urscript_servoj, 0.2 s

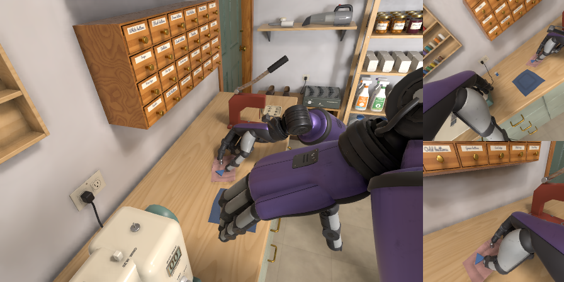R joints 117 48 -57 91 54 -82 94, 1073 -418 905, 47 48 -74, 71 -71 -1, 29, tips 27 46 218, 27 127 220, 11 76 130, -17 70 115, -37 69 104. L joints 146 3 -57 70 69 -116 59, 805 -16 1104, 0 0 -100, -100 0 0, 168, tips 26 19 216, 37 -182 218, 7 -183 219, -22 -184 213, -49 -181 180. Torso joints 21. Camera 796 311 1538, 35 -75 -56, -93 -37 -8
servoj([2.0359, 0.8342, -0.9867, 1.5857, 0.9427, -1.4251, 1.6471]) # right
rq_move(210) # right
set_thumb([0.027, 0.046, 0.218]) # right
set_index([0.027, 0.127, 0.220]) # right
set_middle([0.011, 0.076, 0.130]) # right
set_ring([-0.017, 0.070, 0.115]) # right
set_little([-0.037, 0.069, 0.104]) # right
servoj([2.5460, 0.0578, -0.9984, 1.2227, 1.2012, -2.0325, 1.0325]) # left
rq_move(0) # left
set_thumb([0.026, 0.019, 0.216]) # left
set_index([0.037, -0.182, 0.218]) # left
set_middle([0.007, -0.183, 0.219]) # left
set_ring([-0.022, -0.184, 0.213]) # left
set_little([-0.049, -0.181, 0.180]) # left
set_torso([0.021])

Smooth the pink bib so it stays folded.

servoj([2.0357, 0.8333, -0.9865, 1.5839, 0.9448, -1.4258, 1.6473]) # right
rq_move(226) # right
set_thumb([0.027, 0.057, 0.216]) # right
set_index([0.027, 0.120, 0.218]) # right
set_middle([0.011, 0.076, 0.128]) # right
set_ring([-0.017, 0.070, 0.114]) # right
set_little([-0.037, 0.069, 0.103]) # right
servoj([2.5463, 0.0575, -0.9985, 1.2216, 1.2011, -2.0324, 1.0320]) # left
